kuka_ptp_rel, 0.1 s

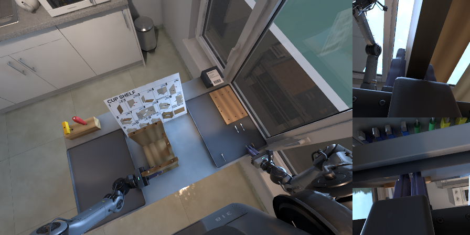R joints -1 52 -114 59 71 -16 -89, 139 -480 23, 76 0 -64, 1 100 0, 6. L joints 28 32 -116 62 44 56 -128, 248 59 127, 0 -100 2, 100 0 0, 20. Torso joints 662. Base. Camera 209 -21 967, 30 -13 -94, -40 -92 0

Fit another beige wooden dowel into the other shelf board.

R: PTP_REL {A1 0.48, A2 0.99, A3 -0.21, A4 1.97, A5 0.18, A6 -0.08, A7 -0.99}
R: GRIP(5.0)
L: PTP_REL {A1 0.02, A2 0.05, A3 -0.02, A4 0.04, A5 0.00, A6 0.00, A7 0.00}
L: GRIP(0.0)
